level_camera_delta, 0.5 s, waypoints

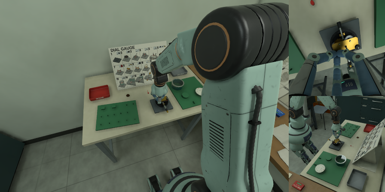R 90 566 444, 7 100 5, 86 -3 -51, 2, tips 0 -9 144, 8 3 145, -7 5 145. Base. Head -17 50. Camera 649, 0 77 64, 100 0 0

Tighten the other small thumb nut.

R500498501496440497517t500492502i506506502m492505502 B500500500 E500499
